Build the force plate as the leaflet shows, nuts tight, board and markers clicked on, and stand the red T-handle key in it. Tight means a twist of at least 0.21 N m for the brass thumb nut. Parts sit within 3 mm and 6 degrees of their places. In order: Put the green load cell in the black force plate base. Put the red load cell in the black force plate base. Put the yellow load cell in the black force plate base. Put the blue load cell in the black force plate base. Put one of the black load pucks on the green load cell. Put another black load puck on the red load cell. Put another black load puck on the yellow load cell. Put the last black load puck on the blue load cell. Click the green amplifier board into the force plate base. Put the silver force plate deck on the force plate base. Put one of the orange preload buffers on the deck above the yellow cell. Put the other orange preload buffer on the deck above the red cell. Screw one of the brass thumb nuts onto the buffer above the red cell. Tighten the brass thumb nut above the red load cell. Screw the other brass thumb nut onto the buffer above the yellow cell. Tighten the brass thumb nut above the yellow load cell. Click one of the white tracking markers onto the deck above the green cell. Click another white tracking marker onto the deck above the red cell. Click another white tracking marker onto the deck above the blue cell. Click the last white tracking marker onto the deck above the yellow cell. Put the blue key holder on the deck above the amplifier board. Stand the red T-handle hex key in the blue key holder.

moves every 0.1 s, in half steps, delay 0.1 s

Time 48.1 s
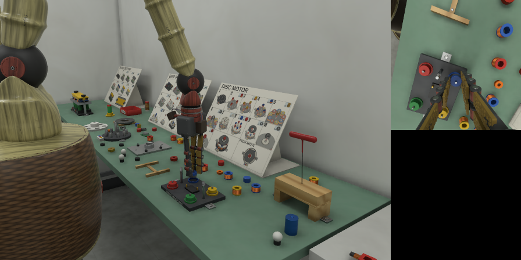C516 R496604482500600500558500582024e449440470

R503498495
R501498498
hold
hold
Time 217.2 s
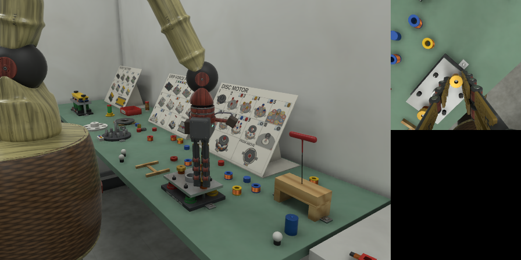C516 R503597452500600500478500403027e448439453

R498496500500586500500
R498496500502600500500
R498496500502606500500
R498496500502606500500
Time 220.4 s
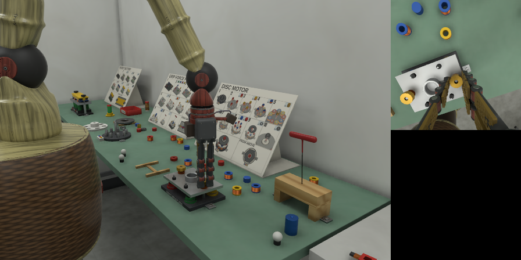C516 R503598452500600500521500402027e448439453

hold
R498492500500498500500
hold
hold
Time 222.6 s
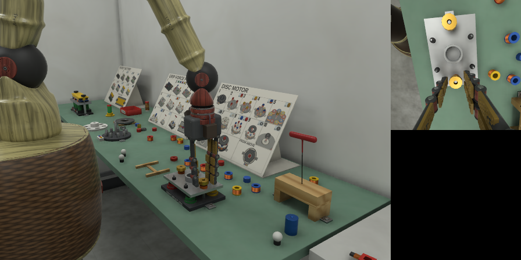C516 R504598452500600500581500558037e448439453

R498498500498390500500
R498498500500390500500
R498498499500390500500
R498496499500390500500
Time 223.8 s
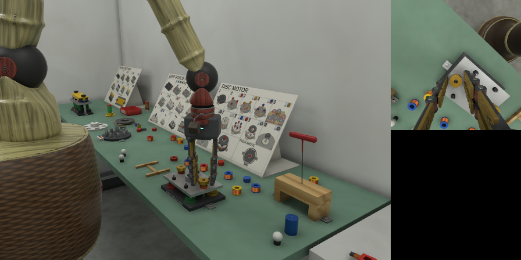C516 R503597452500600500401500514037e448439453

R498496500500390498500
R498496500500390498500
R496496501500390500500
R496498501498394500500
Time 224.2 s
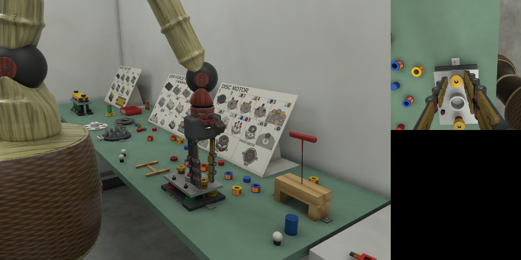C516 R504597452500600500421500439037e448439453

R498498500500412500500
R498496500500436500500
R498496500500466500500
R498496500
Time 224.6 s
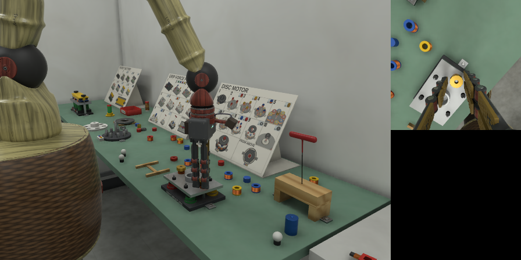C516 R503598452500600500472500404037e448439453

R498496500500498500500
R498496500500500500463
hold
hold
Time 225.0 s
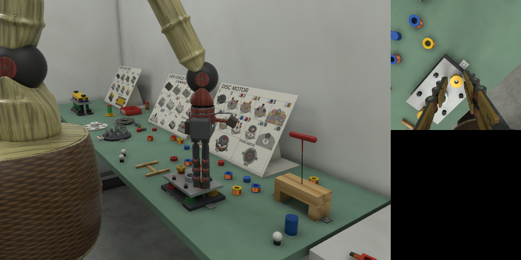C516 R504597452500600500478500402037e448439453

hold
hold
hold
hold
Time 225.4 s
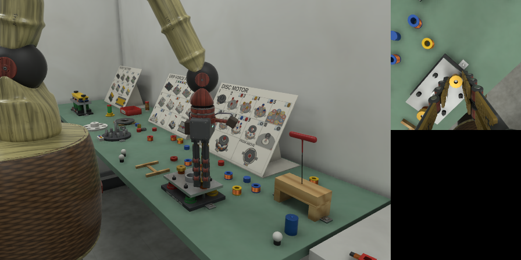C516 R503598452499600500478500403028e448439453

hold
hold
hold
R497496503501528498500
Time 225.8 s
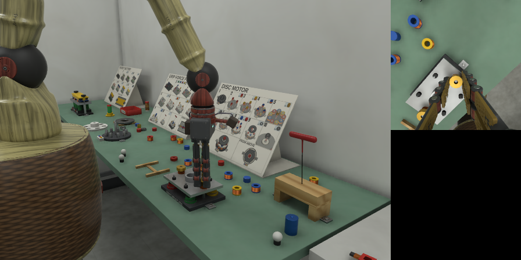C516 R504598452499600500478500403027e448439453

R497496503500560498500
R497496503502586500500
R497496503502600501500
R497496503502608500500
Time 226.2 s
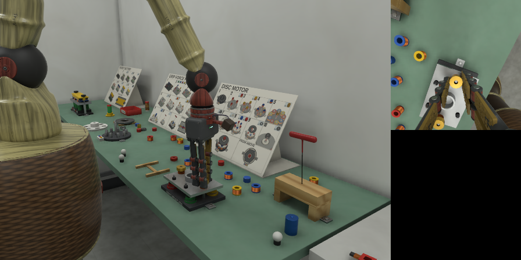C516 R504598452500600500437500422027e448439453

R497496503502610500500
R497496503502608500500
R497496503502608500500
R497496503502610500500
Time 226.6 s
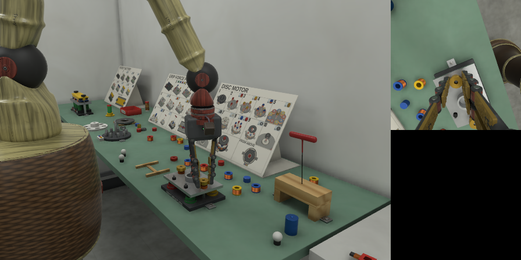C516 R504598451500600500401500488027e448439453

R497496503502610500500
R497496503502608500500
R497496505502608500500
R497496505502610500500
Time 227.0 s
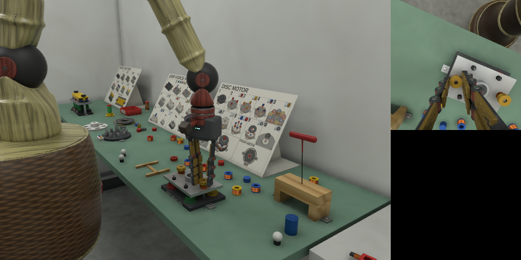C516 R504598451500600500421500561027e448439453

R497494505501610498500
R497494505501608498500
R499494504502608500500
R499494502502610500500
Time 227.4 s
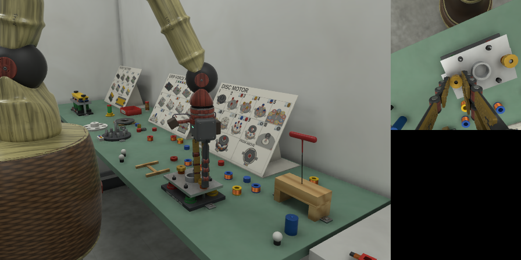C516 R503598451500600500486500599027e448439453

R499494502502610500500
R499494502502610500500
R499494502502608500500
R499494502502608500500
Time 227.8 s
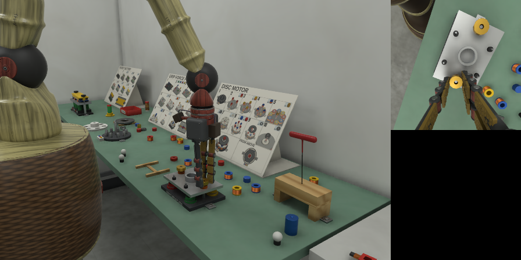C516 R503598452500600500560500580027e448439453

R499494502500610498500
R499494502500610498500
R499494502502608500500
R499494502502608500500
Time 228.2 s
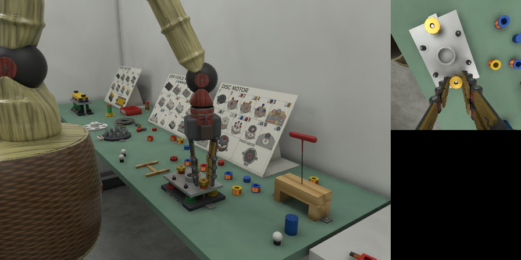C516 R503598452500600499599500515026e448439453

R498494500502608500500
R498494500500608500500
R498494500500608500500
R496494501500608500500
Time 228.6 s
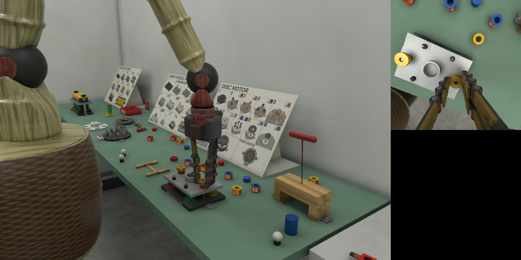C516 R504598452500600500581500441026e448439453

R496494501500604500500
R496494501502586500500
R496494501502564500510
R496492501500536500500
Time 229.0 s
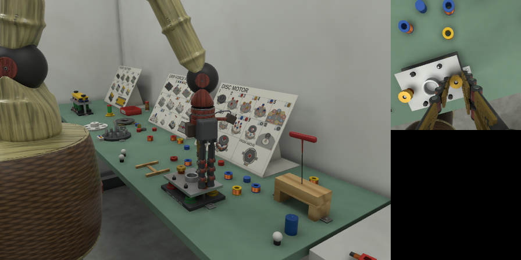C516 R504598452500600500526500403026e448439453

hold
hold
hold
hold
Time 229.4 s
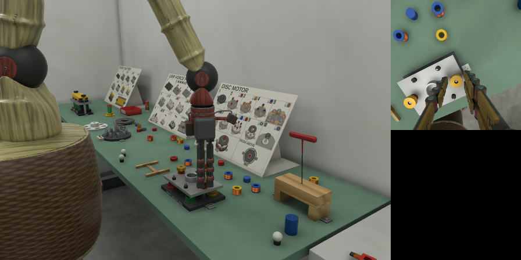C516 R503597452500600500516500401037e448438453

hold
hold
hold
hold
R496498501500484498500
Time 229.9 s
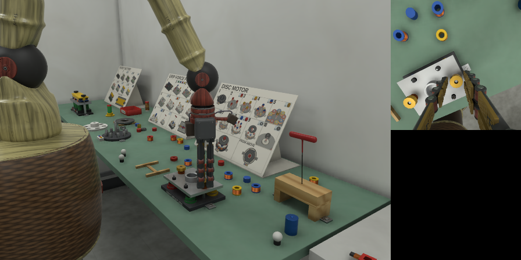C516 R504597452500600500516500401037e448439453

R496500501500464498500
R496500501500434500500
R496498501500408500500
R498496500500394500500
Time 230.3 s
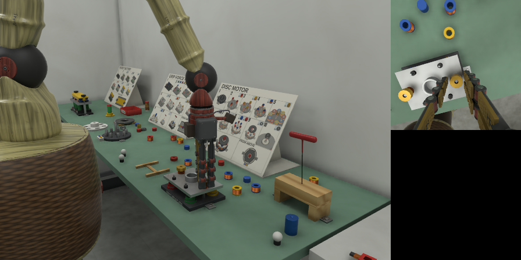C516 R503598452500600500540500409037e448439453

R498496500498390500500
R498496500498390500500
R498498500500390500500
R498498500500390500500
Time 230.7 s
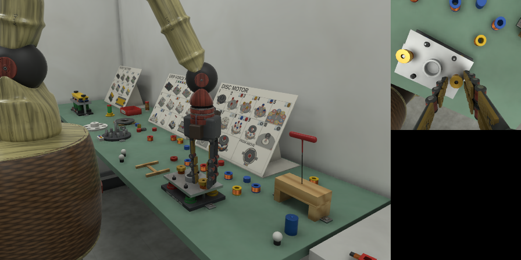C516 R503598452500600500593500463037e448439453

R498496500500390500500
R498496500500390500500
R498496500500390500500
R496498501498390499500
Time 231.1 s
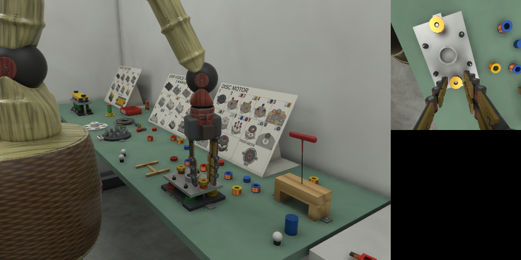C516 R503598452500600500591500541037e448439453

R498496500498390499500
R498496500500390500500
R498496500500390500500
R498498499500390500500
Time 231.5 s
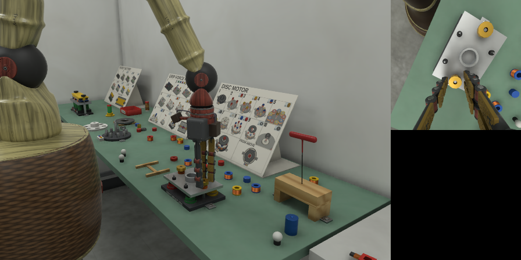C516 R503598452500600500535500594037e448439453

R498498500498390500500
R496498501498390500500
R498496500500390498500
R498496500500392498500
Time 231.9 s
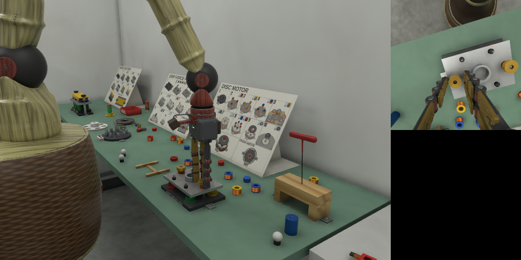C516 R503598452500600500457500590037e448439453

R498496500500392500500
R496498501498390500500
R498496500498390500500
R498496500500390500500
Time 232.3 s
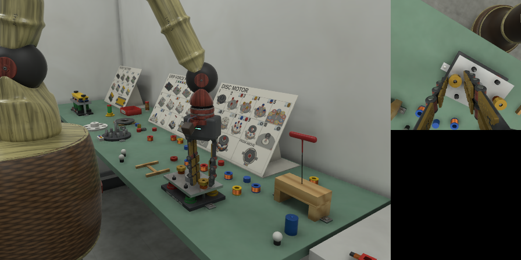C516 R503598452500600500406500533037e448439453

R498496500500390500500
R498498500500390498500
R498496500500390498500
R498496500500390500500
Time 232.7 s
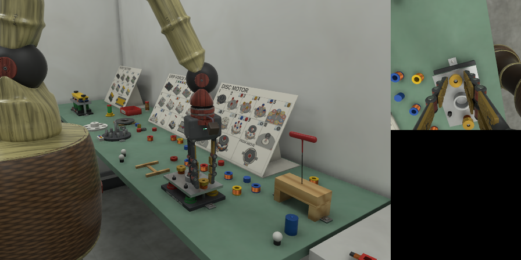C516 R503598452500600500410500456037e448439453

R498496500498394500500
R498498500498412499500
R496498501500436498500
R496496501500466500500
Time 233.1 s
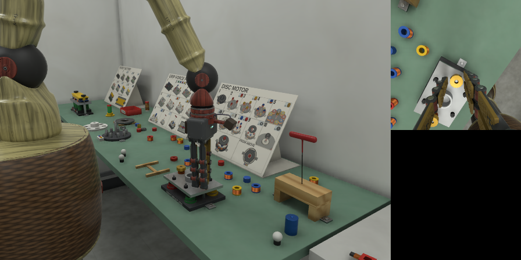C516 R504598452500600500463500407037e448439453

R498496500500488500500
hold
R498498500500500500463
hold
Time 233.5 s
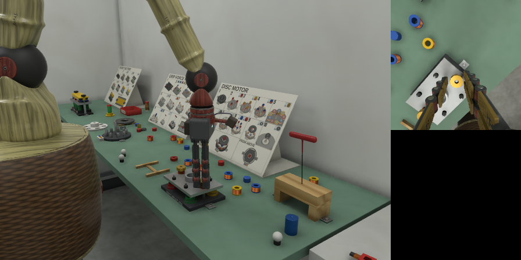C516 R503598452500600500478500402037e448439453

hold
hold
hold
hold
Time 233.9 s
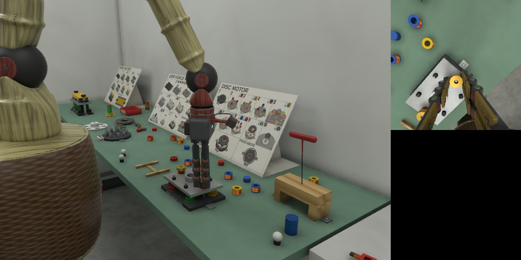C516 R503598452500600500478500402028e448439453

hold
hold
hold
hold
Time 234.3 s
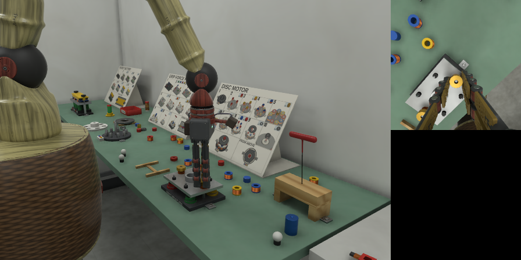C516 R503598452500600500478500402027e448439453

R496496501502530500500
R496496501502560500500
R496496501502586500500
R496496501502598500500
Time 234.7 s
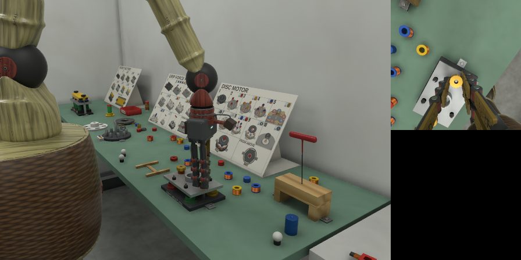C516 R503598452500600500452500412027e448439453

R496496501502606500500
R496496501502608500500
R496496501502608500500
R496496501502608500500
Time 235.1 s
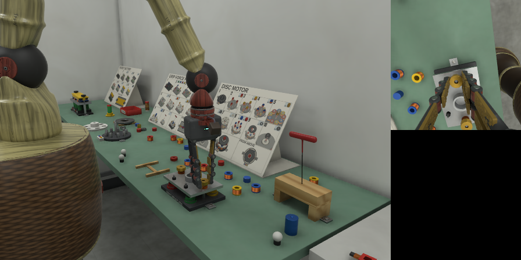C516 R504598452500600500405500470027e448439453

R494496501502608500500
R494496501502608500500
R495496503502608500500
R495494503500608500500
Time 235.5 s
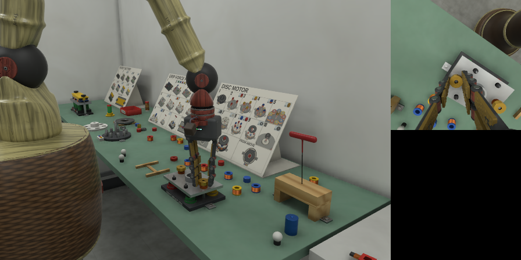C516 R504598452500600500411500546027e448439453

R495494503502608500500
R495494503502606500500
R495494503502606500500
R495494503502608501500
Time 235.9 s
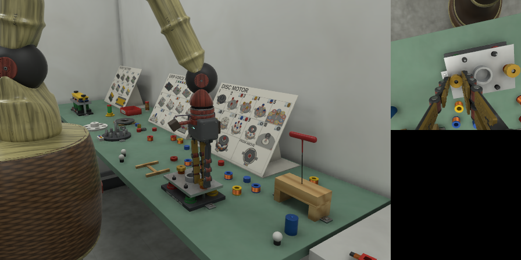C516 R504598451501600499468501595027e448439453

R495494503502608501500
R495494505502608500500
R495494505502608500500
R495494505504608499500
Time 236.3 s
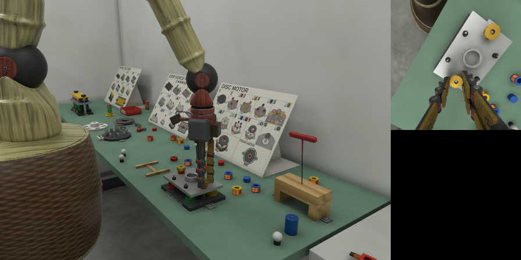C516 R504598451500600499544501590027e448439453

R495494505504608499500
R497494505504608499500
R497494505502606500500
R497494505502606500500
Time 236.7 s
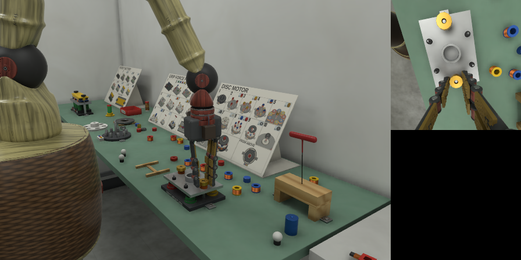C516 R503598451500600499594501533027e448439453

R497494505502608500500
R497494505501608498500
R497494505501608498500
R499494504501608498500
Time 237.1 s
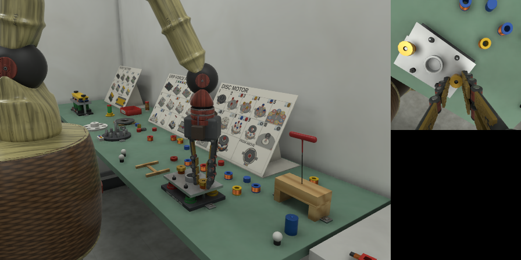C516 R503598452500600499591500458027e448439453

R499494502501608498500
R499494502501604498500
R499494502501588498500
R499494502502564500510
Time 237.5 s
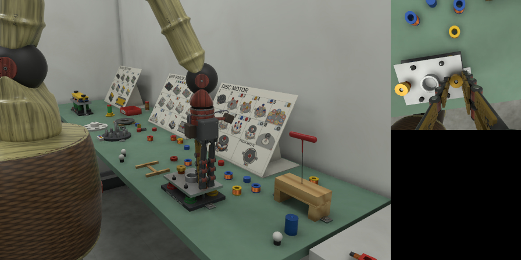C516 R503598452500600500537500407027e448439453

R499492502502536500500
hold
hold
hold
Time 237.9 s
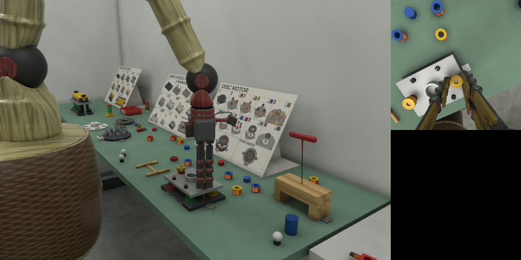C516 R503598452500600500515500401027e448439453

hold
hold
hold
R498498500
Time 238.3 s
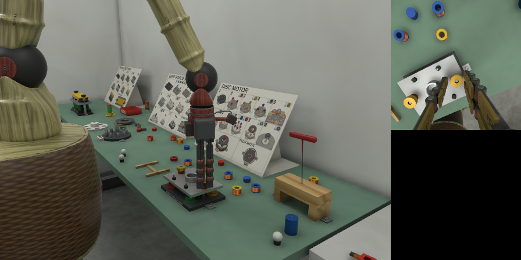C516 R503598452500600500516500401037e448439453

hold
hold
R498498500500484500500
R498500500498464500500
R498500500498434500500
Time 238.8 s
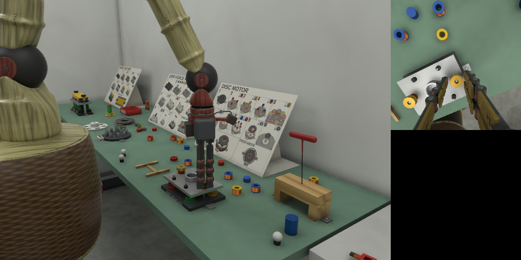C516 R503598452500600500520500402037e448439453

R498498500500408500500
R498496499500392500500
R498496499500390498500
R498496500500390498500
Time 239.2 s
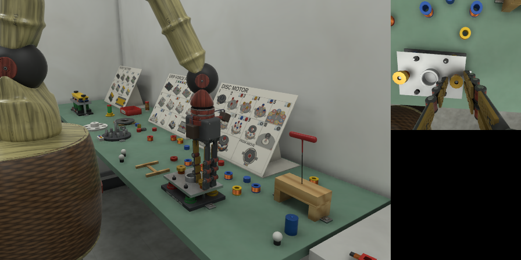C516 R503598452499600500572500430037e448439453

R496496501500390500500
R496496501498390500500
R498496500498390500500
R498498500500390500500
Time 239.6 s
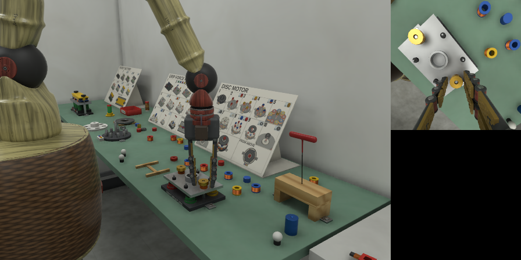C516 R503598452500600500600500502037e448439453

R498498500500390500500
R498498500500390500500
R496496501498390500500
R496496501498392500500
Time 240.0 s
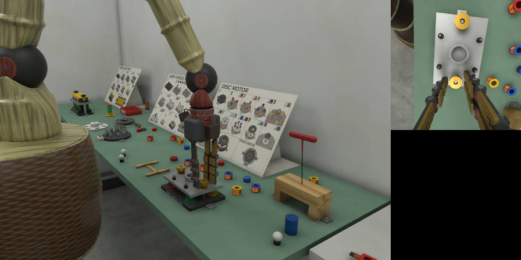C516 R503598452500600500568500573037e448439453

R498496500498390500500
R498496500500390500500
R498496500500390500500
R498496499500390500500
